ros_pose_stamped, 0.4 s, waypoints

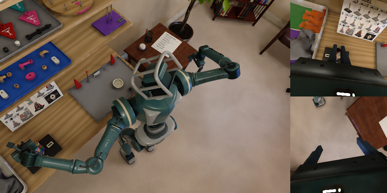R 169 -518 226, 0 0 -100, 99 -17 0, 110. L 187 761 320, 68 18 -71, 26 -97 0, 13. Base. Camera -331 508 1553, 31 -36 -88, -54 -83 15
right_pose: {position: {x: 0.1689, y: -0.5176, z: 0.2261}, orientation: {x: 0.766, y: 0.643, z: 0.001, w: 0.001}}
right_gripper: {position: 0.1100}
left_pose: {position: {x: 0.1874, y: 0.7609, z: 0.3197}, orientation: {x: -0.916, y: -0.121, z: -0.379, w: 0.051}}
left_gripper: {position: 0.0128}
base: {forward: 0.0000, left: 0.0000, turn_left: 0.000}

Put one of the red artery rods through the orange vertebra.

left_pose: {position: {x: 0.1872, y: 0.7609, z: 0.2498}, orientation: {x: -0.916, y: -0.121, z: -0.379, w: 0.050}}
left_gripper: {position: 0.0105}
base: {forward: -0.0001, left: 0.0001, turn_left: 0.000}
